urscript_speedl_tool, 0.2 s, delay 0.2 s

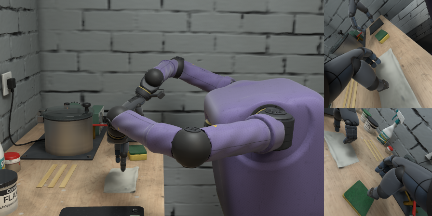R -108 393 1445, -1 100 0, -90 -1 -43, 50, tips 16 8 106, 26 73 107, 7 73 107. L -122 451 1223, 0 100 3, 20 3 -98, 51, tips 17 -7 106, 26 -73 107, 7 -73 107. Camera 517, 0 22 98, 100 -1 0

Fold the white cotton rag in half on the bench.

speedl(in_tool([0.000, 0.000, 0.000, 0.00, 0.00, 0.00]), a=5) # right
rq_move(100) # right
set_thumb([0.000, 0.000, 0.000]) # right
set_index([0.000, 0.000, 0.000]) # right
set_middle([0.000, 0.000, 0.000]) # right
speedl(in_tool([-0.003, -0.011, 0.004, -0.04, 0.03, 0.21]), a=5) # left
rq_move(97) # left
set_thumb([0.000, 0.000, 0.000]) # left
set_index([0.000, 0.000, 0.000]) # left
set_middle([0.000, 0.000, 0.000]) # left
